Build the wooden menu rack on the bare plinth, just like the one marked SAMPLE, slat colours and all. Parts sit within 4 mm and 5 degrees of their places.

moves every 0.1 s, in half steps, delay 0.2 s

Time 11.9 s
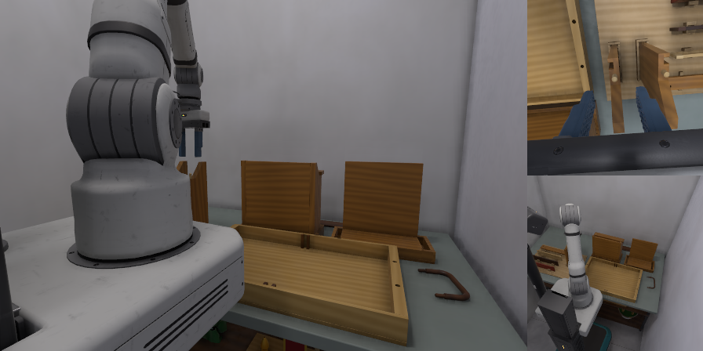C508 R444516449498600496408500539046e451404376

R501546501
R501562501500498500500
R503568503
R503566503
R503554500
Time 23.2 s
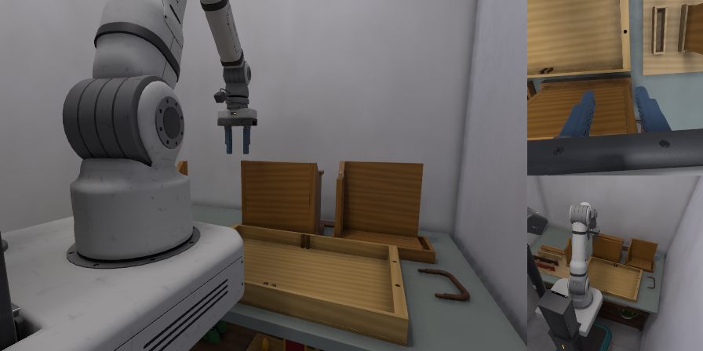C508 R472515455499600496407501537046e461406381

R387502505500502503500
R387504505
R390504505
R395504505
R404502505
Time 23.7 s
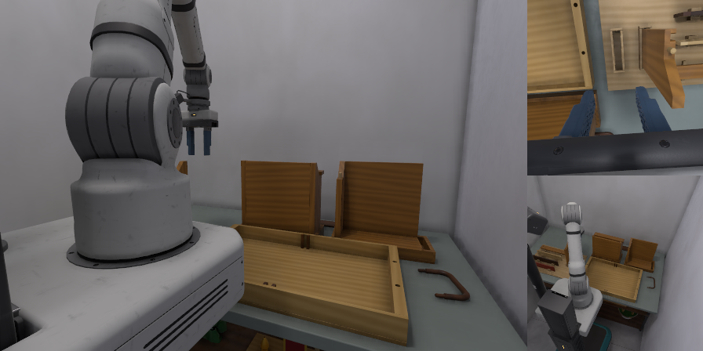C508 R443516456499600496408500538046e451407382

R429500504
R456500502
R480500500
hold
R500500500
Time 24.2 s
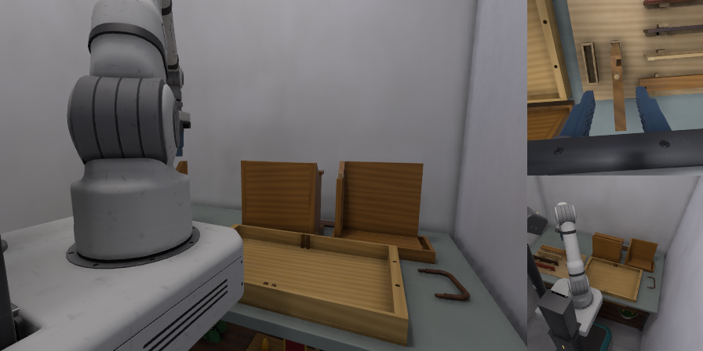C508 R427516457498600496408500538046e445408383

hold
hold
hold
R500510500
R500524500
R500544500
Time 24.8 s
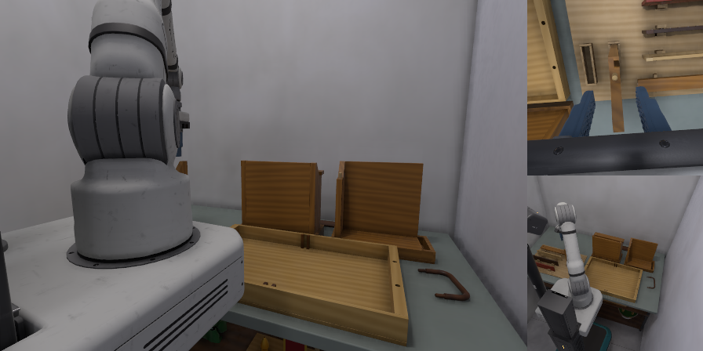C508 R427517457498600496408500538046e445408384

R500562500500502500500
R501570499
R501566501
R500554500
R500540500
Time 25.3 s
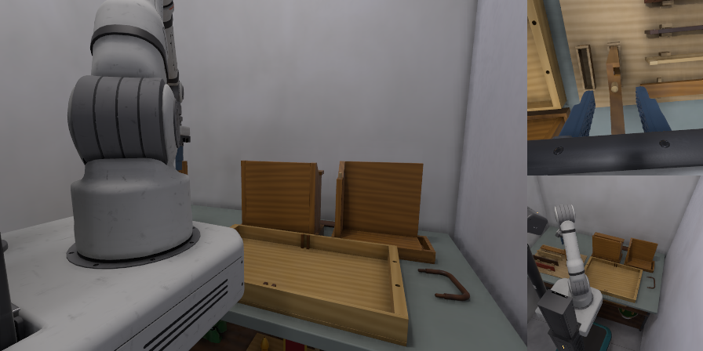C508 R427530457498600496408500539046e443413392

R500528500
R501520499
R500512500
hold
hold
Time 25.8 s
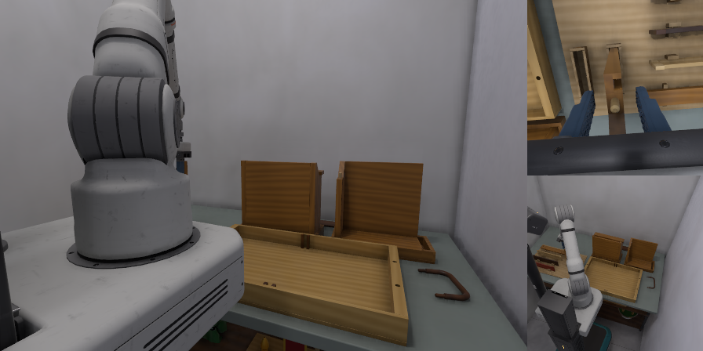C508 R427539457498600496408500539046e442415396

R501498499500500500460
R501500499500500500460
R500500500500500500460
R500500500499500499464
hold
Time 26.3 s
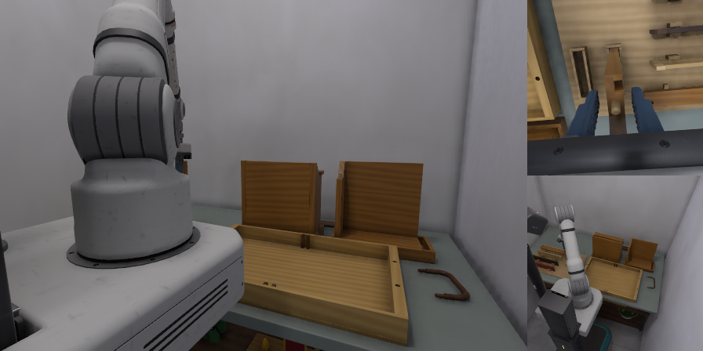C508 R427540457498600496408500539027e442415396

R500500500500500500500
hold
hold
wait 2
R500488500
R500472500
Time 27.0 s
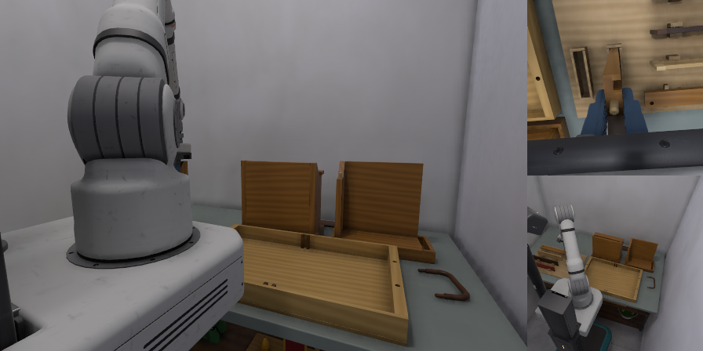C508 R427540457498600495408500539016e442416396

R500446500
R501428499
R508420497
R520424494
R544440486
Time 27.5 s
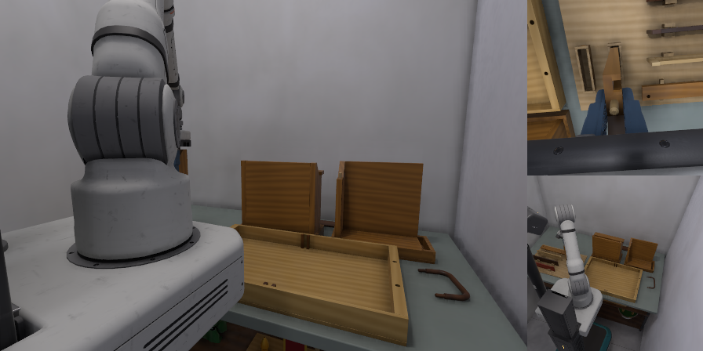C508 R428526457498600495408500539016e444410388

R568460479
R590480473
R601494470500498500500
R604500467
R604500467
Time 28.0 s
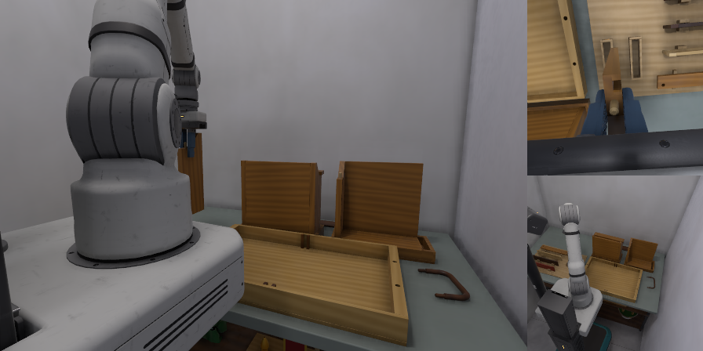C508 R446517452498600495408500539016e452405378

R605500466
R605500466
R605500468
R605500468
R605500468
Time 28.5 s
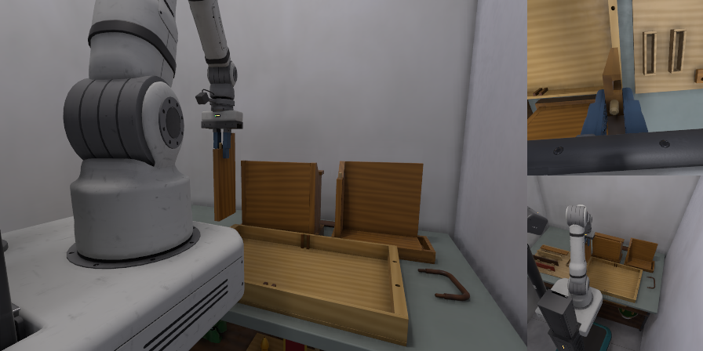C508 R473517443497600496408499538016e461403373

R605500466
R605500466
R605500468500498497500
R605500468
R605500468
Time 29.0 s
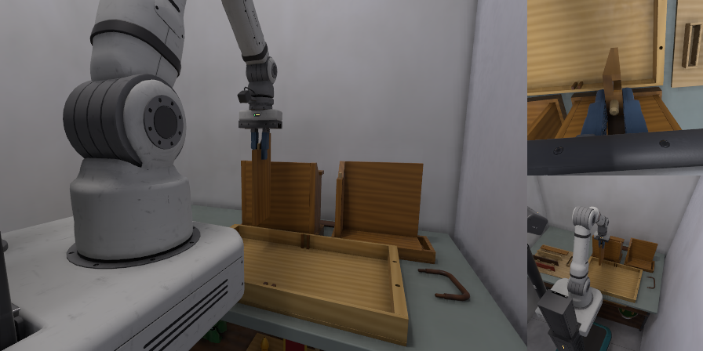C508 R501518434498600496407499538016e469403370

R607500467500500500500
R607500467
R605500468
R605500468
R607500470
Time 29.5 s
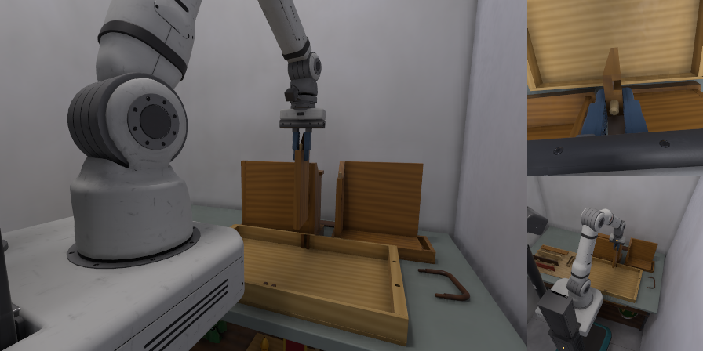C508 R528518426497600496407499538016e481406370

R607502470499498499500
R608502474
R609500480
R610500489501500499500
R610500495
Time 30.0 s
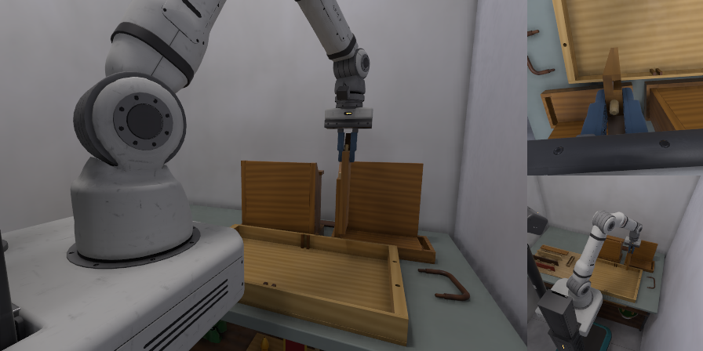C508 R556518419497600495407499537016e495412372

R610500501
R609500502
R609500502501498499500
R610500504
R610498504
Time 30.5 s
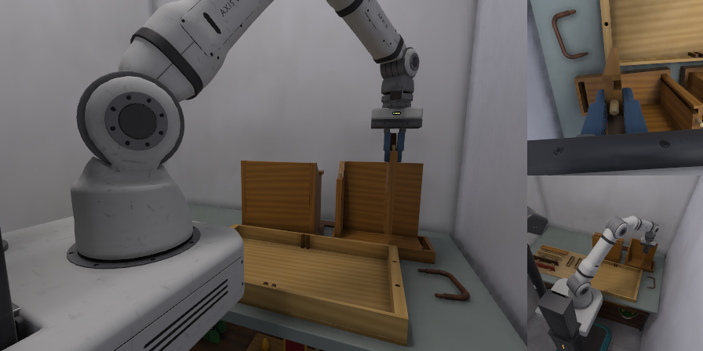C508 R584518418497600495407499536016e513425375

R608500504
R601504508
R588512515
R564526531
R539538543
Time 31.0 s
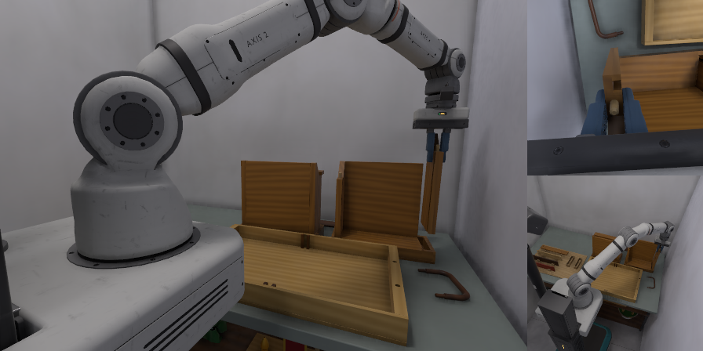C508 R611519420497600495407499536016e532448380

R512540542499498499500
R494536533
R485526521
R482518513
R487508507
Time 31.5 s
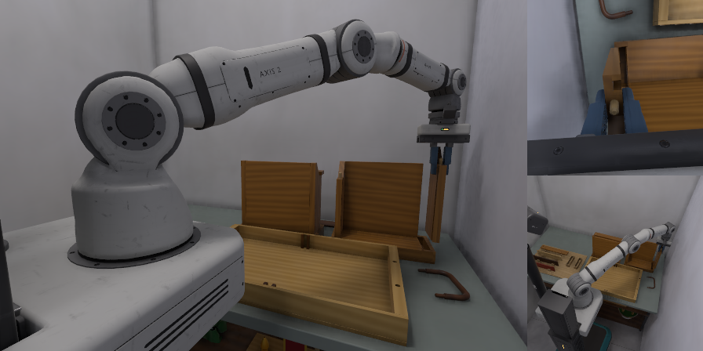C508 R615529429498600495406500535016e536463386

hold
hold
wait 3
R500498497
hold
hold
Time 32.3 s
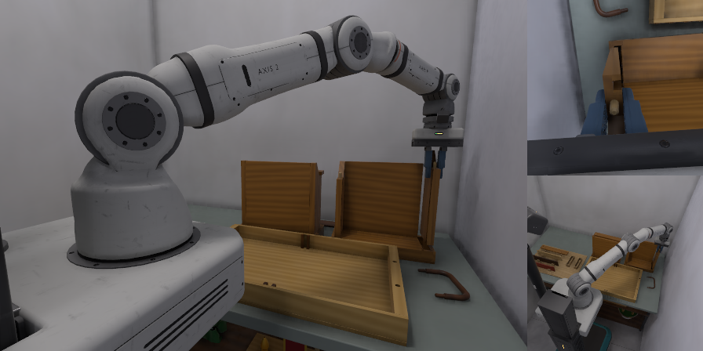C508 R613530430498600495406500535016e535461386

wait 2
R497498500
R494502503
R492504503
R492506503
R494504500
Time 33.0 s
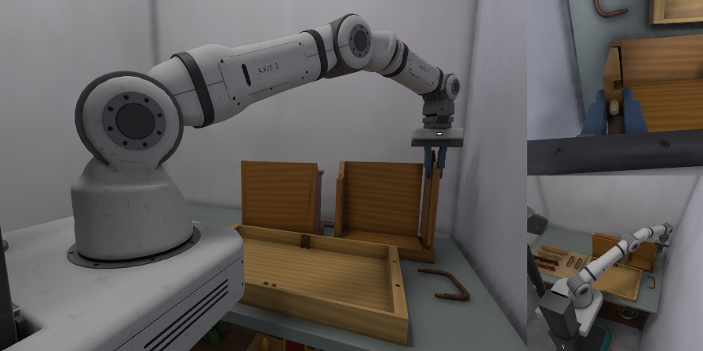C508 R612531430498600495406500535016e534460386

R496508501
R499508501
R497510500
R499510499
R499508499
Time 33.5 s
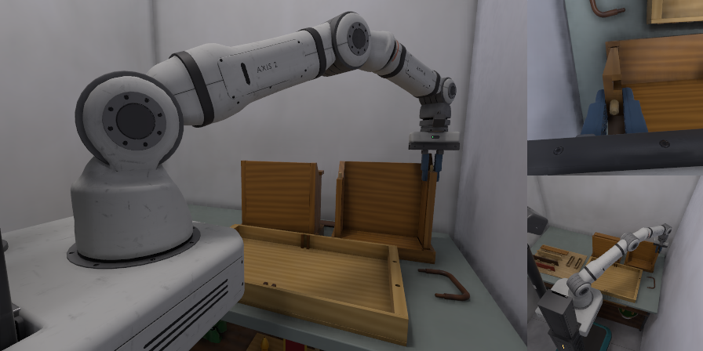C508 R611533431498600495406500535016e534460386

R500510500
R500510500501500501500
R500510500
R499508499
R499508499
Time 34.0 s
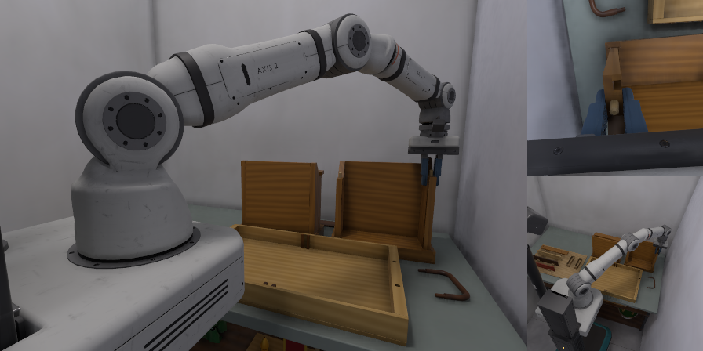C508 R611536431498600495407500536016e535461386

R500508500
R500508500
R500510500
R497508500
R499506499
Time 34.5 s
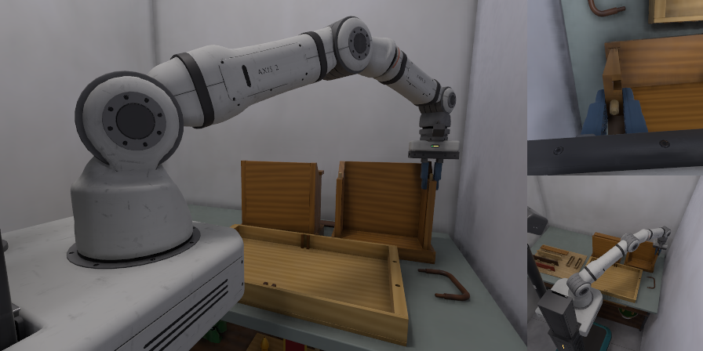C508 R611539431498600495407499536016e535462387

R500502500
hold
hold
R497500500500500500518
hold
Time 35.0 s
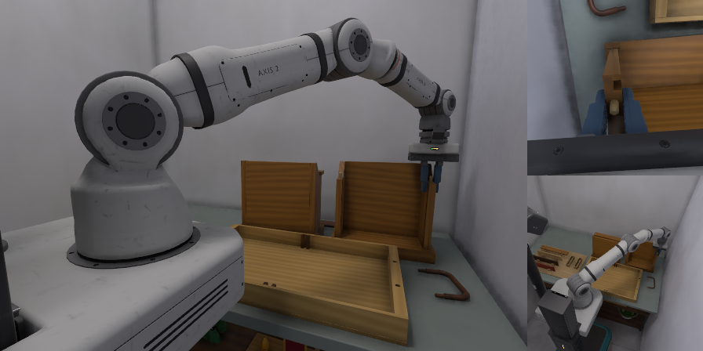C508 R611540431498600495407499536016e535462387

R500500500
hold
hold
hold
hold
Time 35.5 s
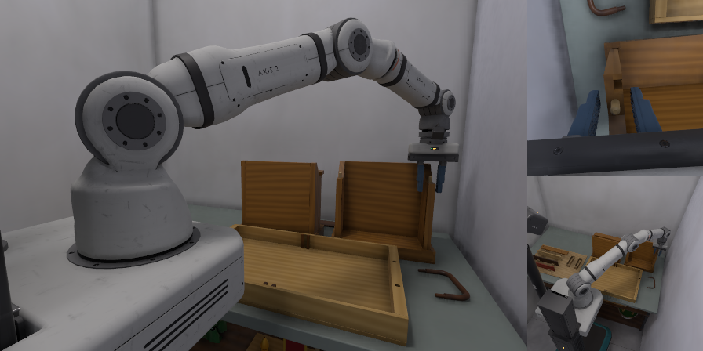C508 R611540431498600495407499536034e535462387

hold
R500486500
R500468500
R500440500
R499416499
R494402500
R484406502500502500504
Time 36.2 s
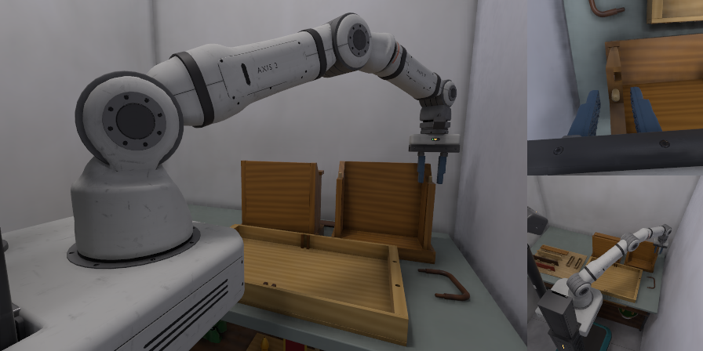C508 R611529431498600495407500536034e534458386

R461428506500506500500
R434454508500514500500
R408478512500518500500
R393492513500522500500
R387500513500522500500
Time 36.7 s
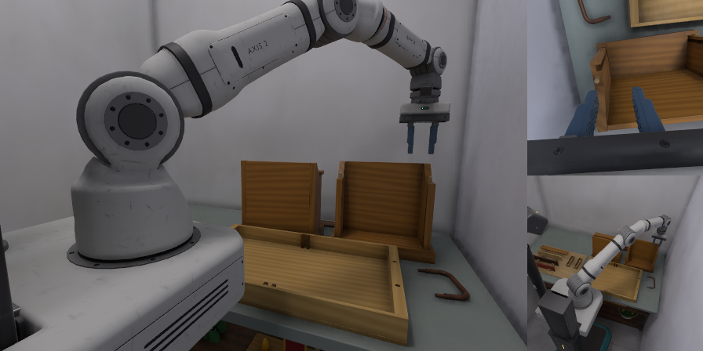C508 R599513432498600496410500543038e523441384

R386502515500522500500
R386502515500522500500
R387504513500522500500
R389508515500522500500
R389512515500522500500
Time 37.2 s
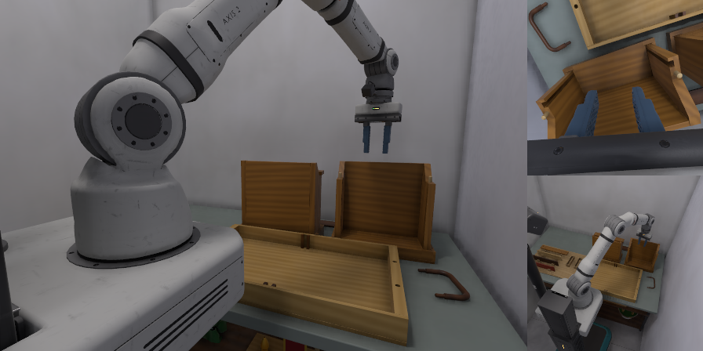C508 R569514436498600496420501561038e505422382

R389516515500522500500
R390520513501522501500
R390522513501522501500
R390524513500522500500
R389524515500522500500
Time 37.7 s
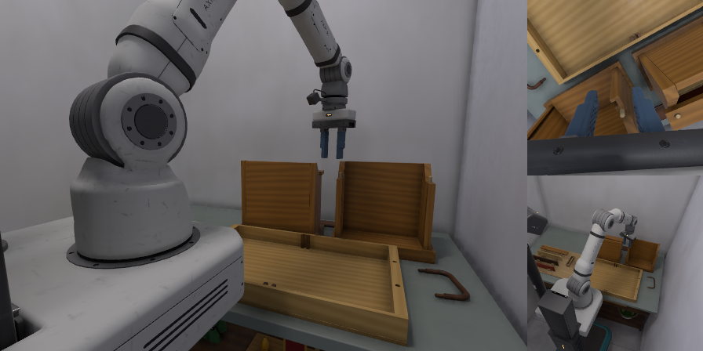C508 R540519440498600497434501575038e490413380

R389524515500522500500
R390522513501522501500
R390524513501522501500
R390524513500522500500
R390524513500522500500
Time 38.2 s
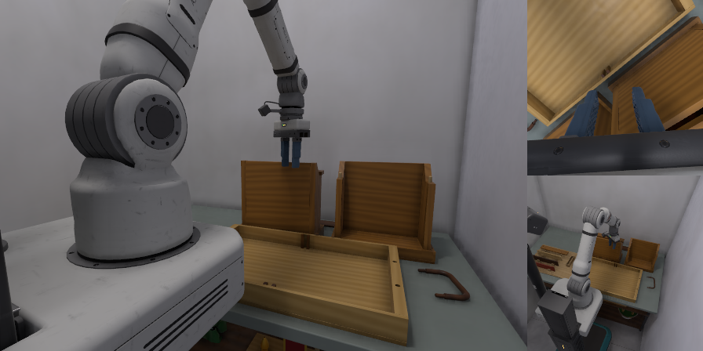C508 R511525444498600498451501587038e477409381

R391524515501522501500
R390524513501522501500
R390524513500522500500
R390524513500522500500
R391524515500522500500
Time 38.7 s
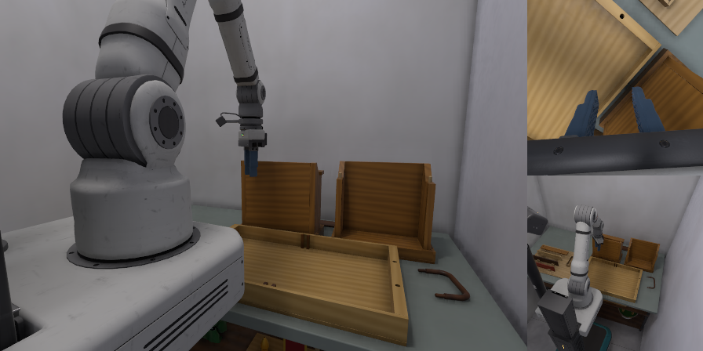C508 R482532447499600498469501595038e466408384

R391524515501522501500
R390524516501522501500
R389524515501522501500
R390524516500522500500
R391524515500522500500
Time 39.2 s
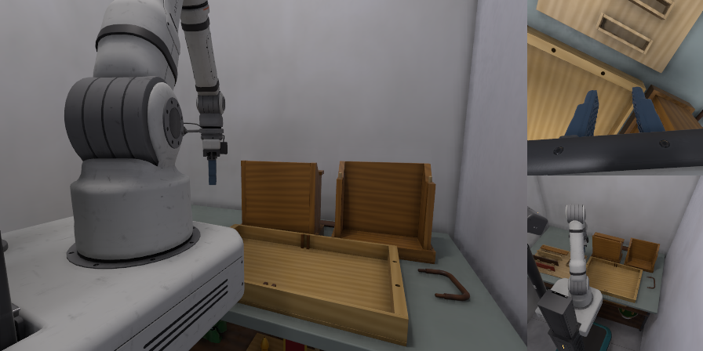C508 R454538451499600499489501599038e454410389

R391524515501522501500
R390524513500522503500
R389524515500522500500
R390526516500522500500
R390526516501522501500
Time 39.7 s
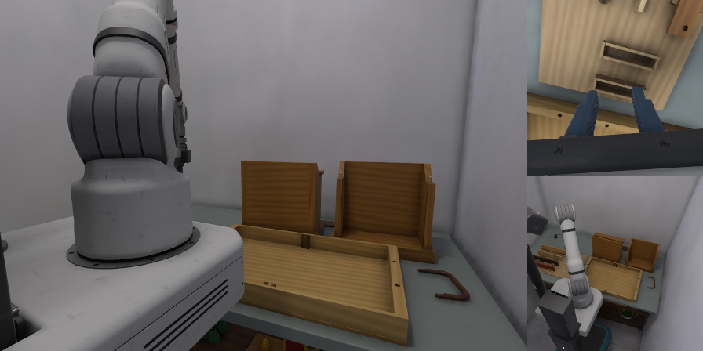C508 R425544454500600499509501600038e440416396

R391524515501522501500
R391524515500522500500
R391524515500520500500
R396524513501520501500
R408520512501518501500
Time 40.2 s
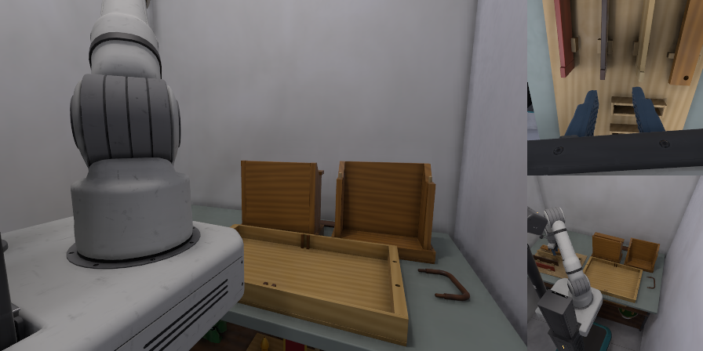C508 R396551458500600500528500596038e424425402

R434514508500514500500
R458510506500508500500
R480504503
R494500500500502503500
hold
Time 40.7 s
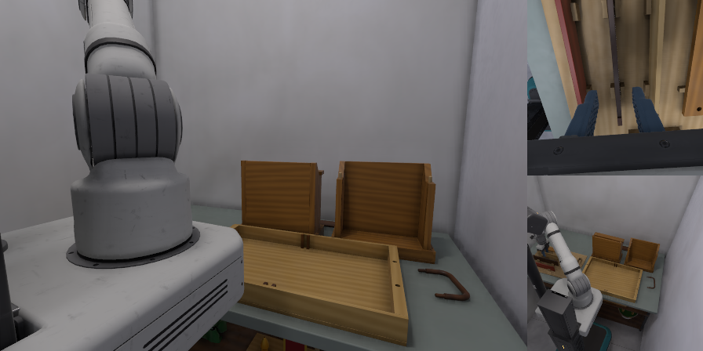C508 R381555460501600500538500592038e415431404

hold
R500510500
R501526501
R501550501501500499500
R501566504
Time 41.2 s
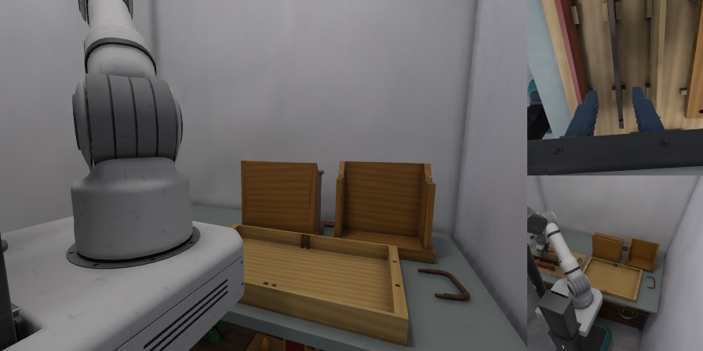C508 R381557460500600500539500592038e415432405

R500574503
R500572500
R500560500
R500544500
R500532500
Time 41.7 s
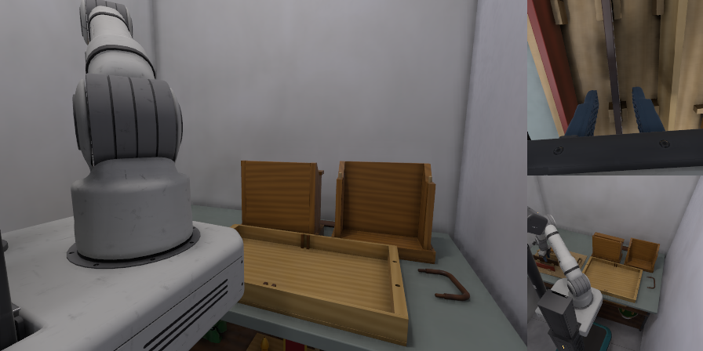C508 R381574461500600500539500592038e411443412

R501522499
R501512499
R500504500
hold
R500500500500500500462
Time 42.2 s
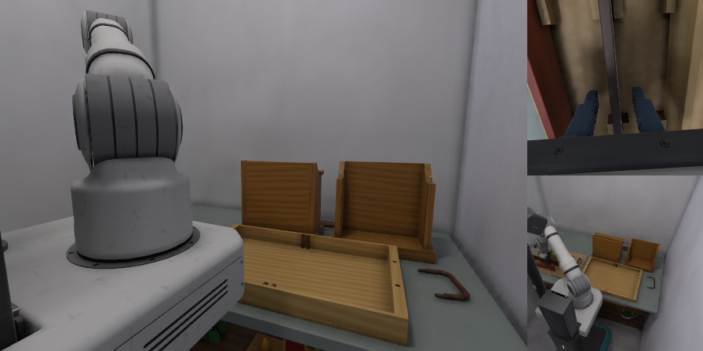C508 R381580461500600500539500592038e410447414

hold
hold
hold
hold
hold
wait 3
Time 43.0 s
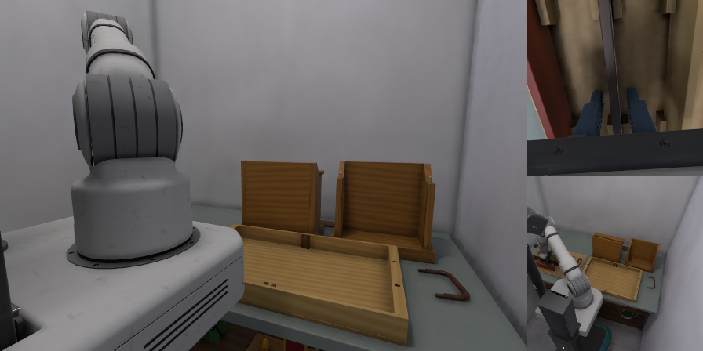C508 R381580461500600500539500592017e410447414

hold
hold
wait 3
R500486500
R500468500
R500442500
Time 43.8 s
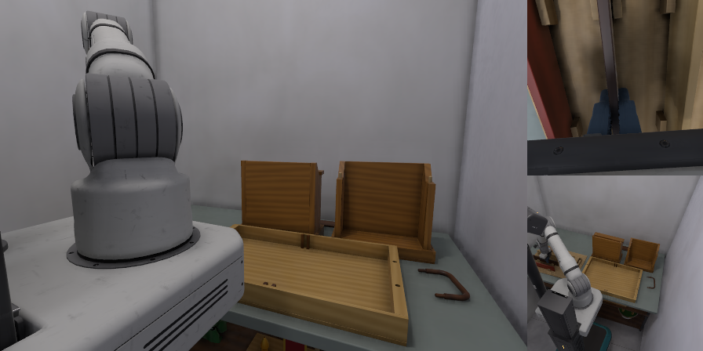C508 R381579461500600500539500592007e410446413

R500422500
R500404500
R500394500
R499390499
R499388499
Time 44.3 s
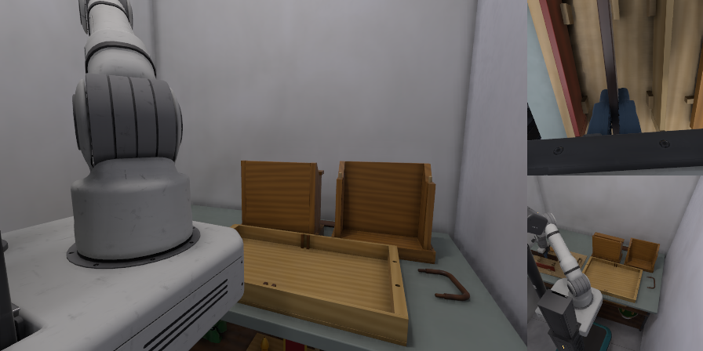C508 R381558461500600501539499592007e415433405

R500388500
R499386501
R501386501499498501500
R506390500
R523400497
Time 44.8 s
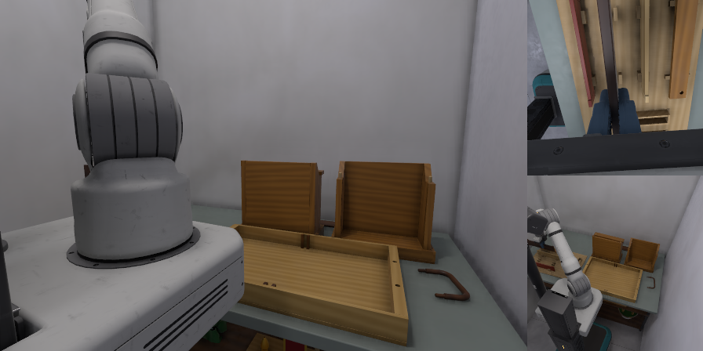C508 R381529461500600501538500592007e422420394

R542414496
R572442492
R593468487500500500500
R606486485
R611494485
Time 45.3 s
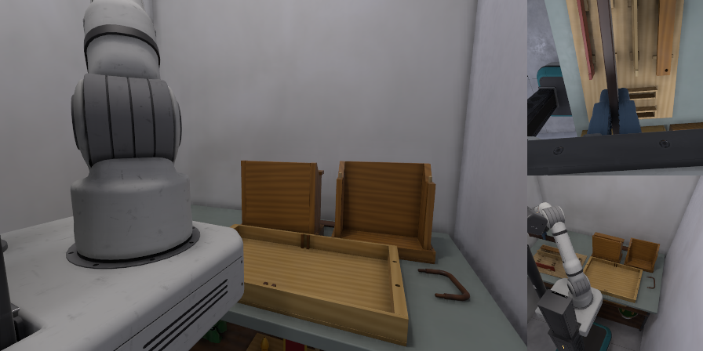C508 R395510459499600500538500592007e432410384

R611498485
R611500485
R611500485
R611500485
R613498484
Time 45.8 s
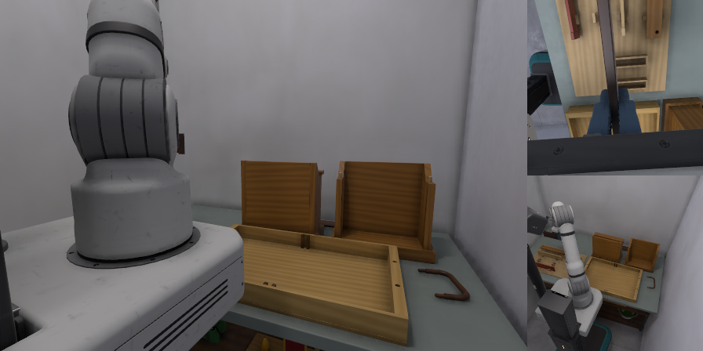C508 R424509455499600500538500593007e445405377

R613498484500498500500
R611498485
R613500487
R613500487
R611500485
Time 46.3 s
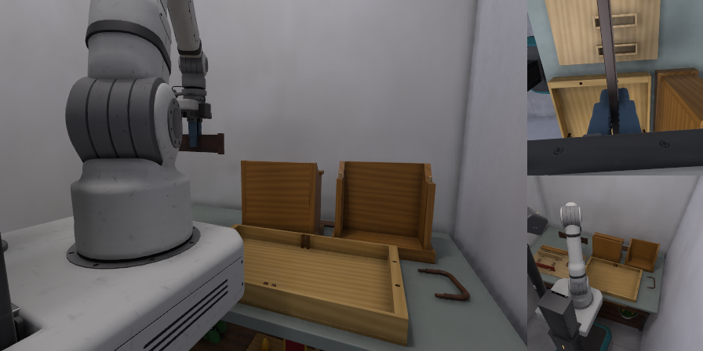C508 R453509451498600500537500593007e454403372

R611500485501500499500
R611500485
R611500485
R613498487
R613500487
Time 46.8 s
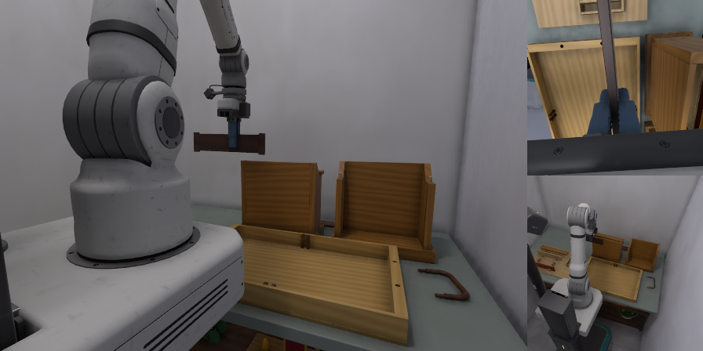C508 R482509447498600501537500593007e463402370

R613500487
R613500487
R613500487
R613500487
R613500487500498500500
